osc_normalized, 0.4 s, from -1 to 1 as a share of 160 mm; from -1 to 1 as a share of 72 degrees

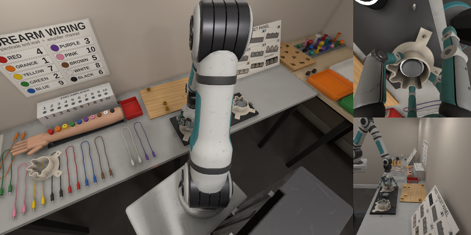R 374 -234 55, 0 1 -100, 1 100 1, 73, tips 0 -44 146, 96 -31 142, 26 36 146, -26 37 146, -89 -29 145. Base. Head -37 54. Camera 0 142 816, 47 -36 -80, -60 -80 0

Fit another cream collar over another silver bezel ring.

[-0.002, -0.003, -0.004, 0.000, 0.000, 0.000, 0.05, 0.000, -0.174, 0.058, 0.000, 0.000, 0.000, 0.107, 0.142, 0.057, -0.103, 0.132, 0.049, 0.000, 0.000, 0.000, 0.000, 0.000, 0.000, 0.000, 0.000]
